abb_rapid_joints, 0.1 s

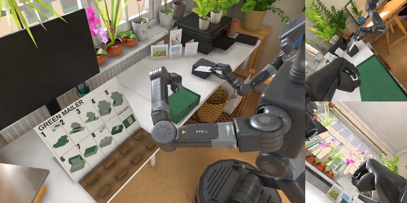R joints 45 67 -89 124 -81 -81 120, 462 -255 870, 98 0 -21, 21 7 98, 0, tips 16 43 123, 22 54 125, 3 51 125, -12 50 121, -27 50 110. L joints 78 32 -65 87 102 -65 -43, 525 33 870, 3 -18 -98, -2 98 -18, 7, tips 15 -36 125, 21 -57 126, 4 -58 125, -13 -58 122, -28 -60 109. Torso joints 200. Base. Camera 52 760 1609, 48 -54 -69, -76 -65 -2
T_ROB_R: MoveAbsJ [44.7,67.2,-89.4,123.7,-81.0,-81.0,119.6], vmax, fine, tool0;
T_ROB_R: g_MoveTo 0.0;
T_ROB_R: Set_thumb [16.2,42.8,123.4];
T_ROB_R: Set_index [21.8,53.6,125.0];
T_ROB_R: Set_middle [3.3,51.2,125.2];
T_ROB_R: Set_ring [-12.2,49.8,121.2];
T_ROB_R: Set_little [-27.2,50.0,109.7];
T_ROB_L: MoveAbsJ [78.1,32.5,-64.9,87.5,101.7,-65.1,-43.1], vmax, fine, tool0;
T_ROB_L: g_MoveTo 6.9;
T_ROB_L: Set_thumb [14.7,-35.8,124.6];
T_ROB_L: Set_index [21.2,-57.4,125.8];
T_ROB_L: Set_middle [4.2,-57.9,125.2];
T_ROB_L: Set_ring [-12.8,-57.7,121.5];
T_ROB_L: Set_little [-27.7,-60.2,109.3];
Set_torso [200.1];
Set_base [0.0,0.0,0.0];

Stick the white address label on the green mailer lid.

T_ROB_R: MoveAbsJ [43.9,59.2,-88.8,125.1,-80.5,-81.2,108.9], vmax, fine, tool0;
T_ROB_R: Set_thumb [17.6,61.8,114.6];
T_ROB_R: Set_index [20.4,41.8,120.0];
T_ROB_R: Set_middle [4.2,44.4,121.6];
T_ROB_R: Set_ring [-12.0,48.8,120.8];
T_ROB_R: Set_little [-27.1,50.0,109.7];
T_ROB_L: g_MoveTo 6.7;
T_ROB_L: Set_thumb [14.6,-35.8,124.6];
T_ROB_L: Set_index [21.3,-58.0,125.8];
T_ROB_L: Set_middle [4.3,-57.8,125.2];
T_ROB_L: Set_ring [-12.8,-57.6,121.6];
T_ROB_L: Set_little [-27.6,-60.6,109.3];
